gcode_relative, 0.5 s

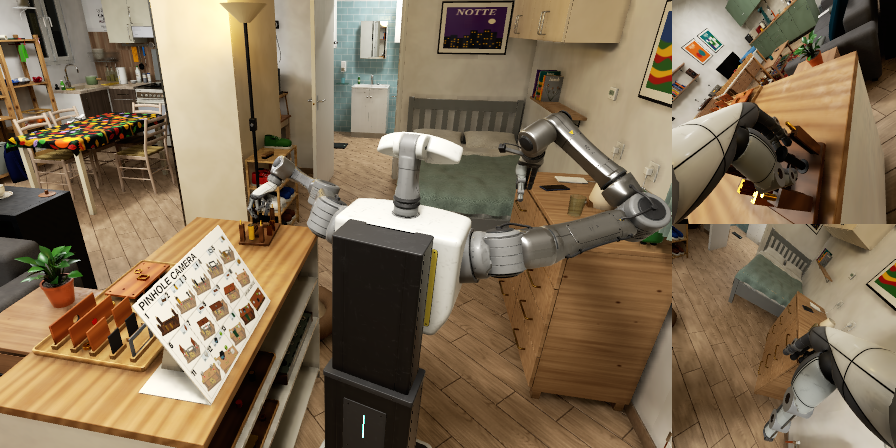R 546 -238 327, 0 0 -100, 100 0 0, 104, tips 9 -10 133, 25 112 135, 7 113 135, -11 113 131. L 486 774 71, -9 -2 -100, 86 -51 -6, 34, tips 14 -25 134, 26 -75 136, 7 -75 136, -11 -45 68. Base. Camera -877 -262 808, 81 40 -42, 44 -90 0

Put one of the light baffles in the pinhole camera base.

T2 G91 G1 X-0.3 Y-0.2 Z51.0 A0.0 B0.0 C0.0 S33.9
T2 M100 (thumb) 0.5 -1.0 0.9
T2 M100 (ring) 0.0 1.0 1.5
